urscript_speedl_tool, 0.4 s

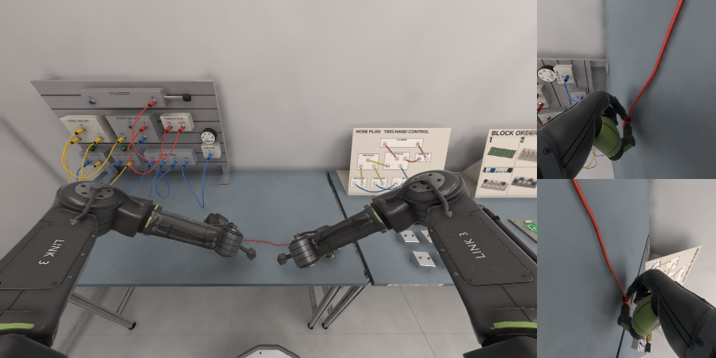R 228 586 318, 70 71 -8, 11 0 99, 2, tips 18 34 106, 18 58 108, 6 44 71, -10 40 63, -21 39 56. L -220 584 374, -70 71 8, -12 0 -99, 3, tips 17 -33 106, 18 -58 108, 7 -45 64, -10 -43 57, -21 -41 52. Base. Head 0 40. Camera 1445, 0 65 76, 100 0 0

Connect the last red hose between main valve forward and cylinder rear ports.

speedl(in_tool([-0.008, -0.001, -0.010, 0.00, 0.00, 0.00]), a=5) # right
rq_move(255) # right
set_thumb([-0.001, -0.002, 0.001]) # right
set_index([0.000, 0.000, 0.000]) # right
set_middle([0.000, 0.000, -0.007]) # right
set_ring([0.000, 0.000, -0.006]) # right
set_little([0.000, 0.002, -0.006]) # right
speedl(in_tool([-0.007, 0.000, -0.009, 0.00, 0.00, 0.00]), a=5) # left
rq_move(255) # left
set_thumb([0.000, 0.000, 0.000]) # left
set_index([0.000, 0.000, 0.000]) # left
set_middle([0.000, 0.000, 0.000]) # left
set_ring([0.000, 0.000, 0.000]) # left
set_little([0.000, 0.000, 0.000]) # left
set_base([0.000, 0.000, 0.000])
set_head([0.00, 0.00])
